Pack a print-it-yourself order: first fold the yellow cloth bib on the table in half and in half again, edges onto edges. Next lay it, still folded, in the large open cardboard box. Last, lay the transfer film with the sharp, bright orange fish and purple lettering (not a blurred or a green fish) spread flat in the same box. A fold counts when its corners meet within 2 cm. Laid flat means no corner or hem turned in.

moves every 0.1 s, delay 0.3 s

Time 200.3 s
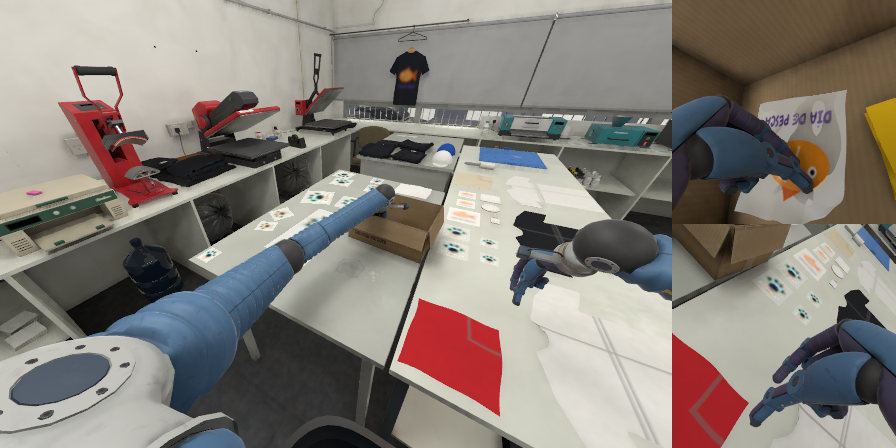C533 R611615343488599496540508591016t517518644i515567642m506533580r491531570e684567225 L552660474500598482500482402003t516473644i515446642m506465580r491469570e461616377

L500499500i499498501
L503499505
L506498511
L508498514i500497501
L507499512
L504499506
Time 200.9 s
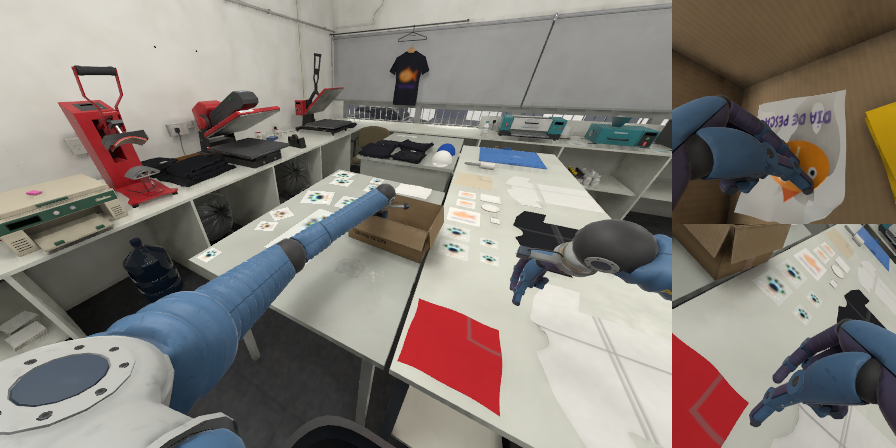C533 R611615343488599496540508591016t517518644i515567642m506533580r491531570e684567225 L554660477500598482500482402003t516473644i515446642m506465580r491469570e464615377

Li499497501
hold
Li499497501
L498499500
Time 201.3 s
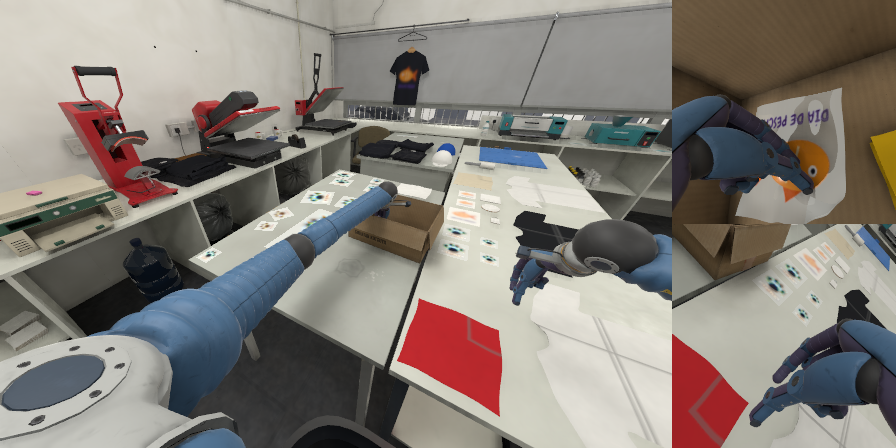C533 R611615343488599496540508591016t517518644i515567642m506533580r491531570e684567225 L556660480500598482500482402003t516473644i515446642m506465580r491469570e469612378

hold
L499499498502499500500t499502500i499493500
L499499492506498500500t499506500i499489500e492506499
L499499489508498500500t499509500i500485500
L499498490506499500500t499510500i500482500
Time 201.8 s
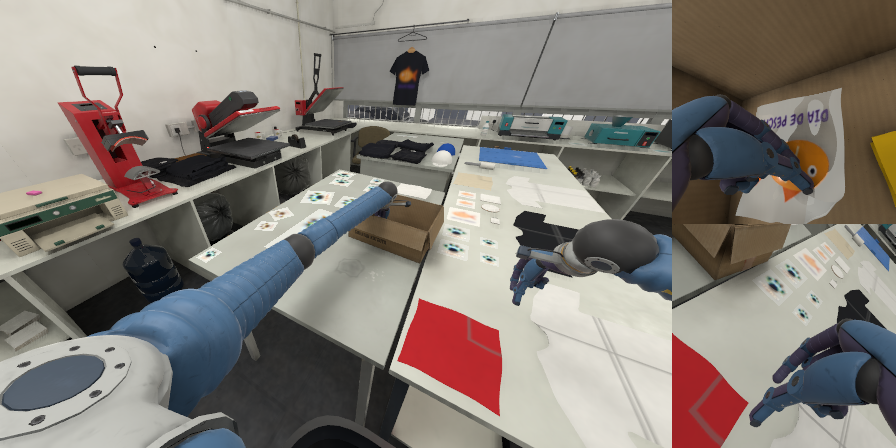C533 R611615343488599496540508591016t517518645i515567642m506533580r491531570e684567225 L556660480500598483500483402003t516473644i515445642m506465580r491469570e468612378

L499499492503499500500t499511499i500483499
L499499494502499500500t499512499i500483499
L499499494502500500500t499513499i501484499
L499499493502500500500t499512499i501487500
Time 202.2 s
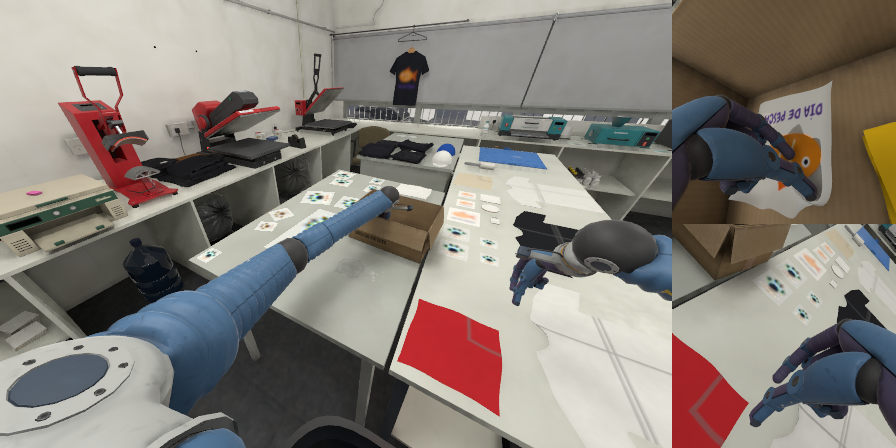C533 R611615343488599496540508591016t517518644i515567642m506533580r491531570e684567225 L557660477500600492502492400021t516483644i515428641m506466581r491469570e462616377

L499499493t499507499
L499499493501500500500i500501501
L499499495t500499500i500500501
L499499497t500487502i500515500m501500498r500500498
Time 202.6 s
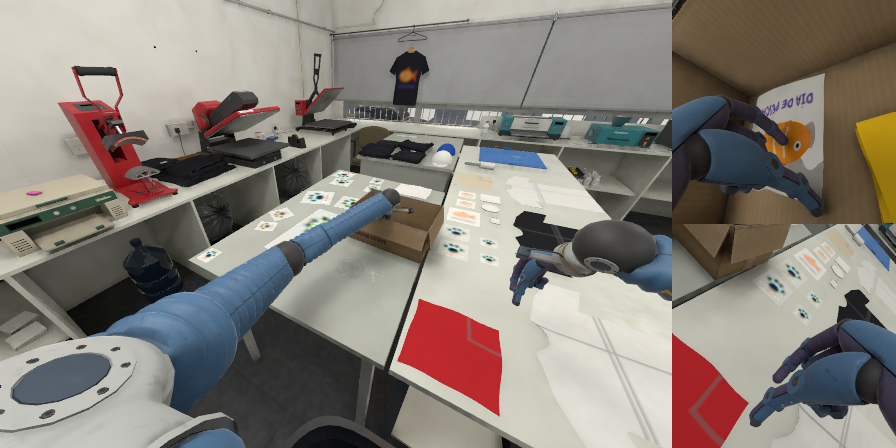C533 R611615343488599496540508591016t517518645i515567642m506533580r491531570e684567225 L556660475500600495503495400045t516497643i516409641m506466581r491469570e460618376

L499499499500500500500t500475503i501527498m501500496r500500496
L499500499501500500500t500468502i501534495
L499499499502500499500t500474500m500500496r500500496
Lt498516497i499489503m500501501r500500504
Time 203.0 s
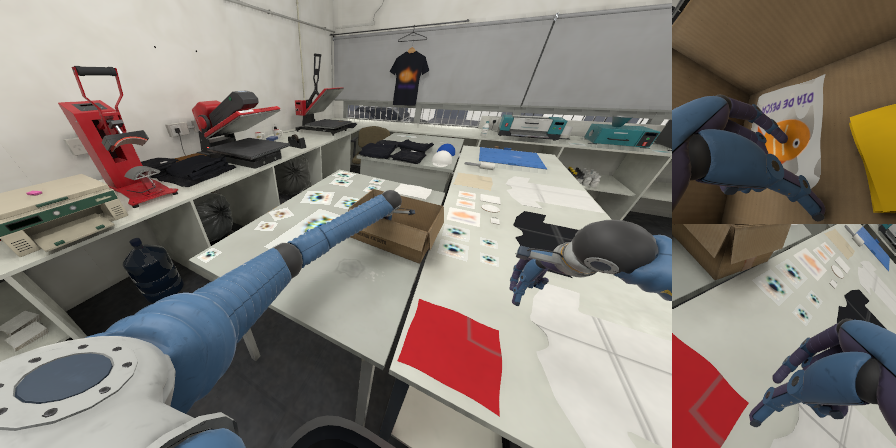C533 R611615343488599496540508591016t517518644i515567642m506533580r491531570e684567225 L557660473499600496503496400035t516491644i515416641m507465580r491468569e459619376

Lt498530495i499478505m500503503
Lt497535494i499480504r500500504
Lt498522494
Lt499504499i500494501
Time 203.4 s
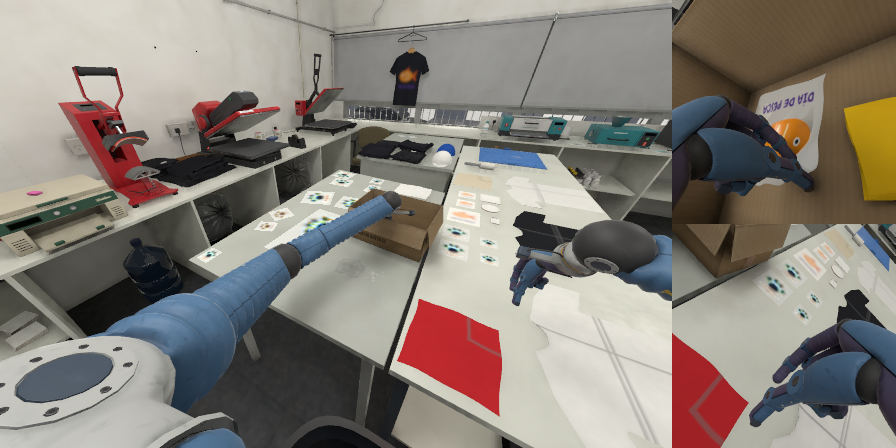C533 R611615343488599496540508591016t517518645i515567642m506533580r491531570e684567225 L557660473500600498503498400019t517482645i516432641m506464578r491469568e458620376

Lt500496501i500495501
Lt500494501i500495500
hold
Lt500497500i500496500
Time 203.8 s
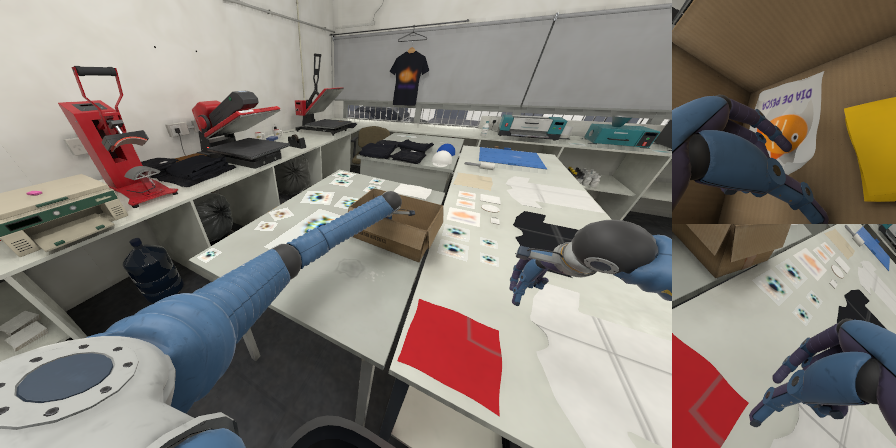C533 R611615343488599496540508591016t517518644i515567642m506533580r491531570e684567225 L557660473500600498503498400046t515504642i515421642m506466581r491469570e458620376

hold
hold
hold
Li499498501
